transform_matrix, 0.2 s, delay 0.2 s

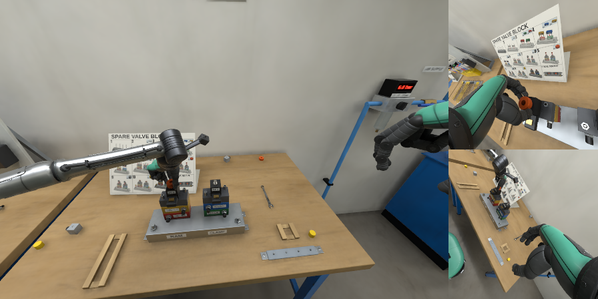R 271 -329 444, -1 -1 -100, 86 50 -1, 54, tips 15 13 124, 24 81 125, 6 81 125, -10 40 66, -21 39 60. L 535 120 222, 1 0 -100, -79 -61 -1, 28, tips 15 -25 125, 24 -68 125, 6 -68 126, -10 -40 66, -22 -39 60. Base. Camera 115 -11 600, 85 -10 -52, -11 -99 1
right matrix: -0.502 0.865 -0.008 0.271 0.865 0.502 -0.007 -0.329 -0.002 -0.010 -1.000 0.444; gripper: 0.054; thumb: 0.015 0.013 0.124; index: 0.024 0.081 0.125; middle: 0.006 0.081 0.125; ring: -0.010 0.040 0.066; little: -0.021 0.039 0.060
left matrix: 0.611 -0.792 0.012 0.535 -0.792 -0.611 0.000 0.120 0.007 -0.010 -1.000 0.222; gripper: 0.028; thumb: 0.015 -0.025 0.125; index: 0.024 -0.068 0.125; middle: 0.006 -0.068 0.126; ring: -0.010 -0.040 0.066; little: -0.022 -0.039 0.060
base: 0.000 0.000 0.000

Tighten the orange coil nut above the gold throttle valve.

right matrix: -0.502 0.865 -0.007 0.271 0.865 0.502 -0.008 -0.328 -0.003 -0.010 -1.000 0.444; ring: -0.010 0.040 0.065
left matrix: -0.236 -0.972 0.004 0.534 -0.972 0.236 -0.012 0.121 0.010 -0.006 -1.000 0.221; gripper: 0.008; thumb: 0.019 -0.058 0.111; index: 0.021 -0.050 0.120; middle: 0.005 -0.051 0.118; ring: -0.010 -0.040 0.063; little: -0.021 -0.039 0.057
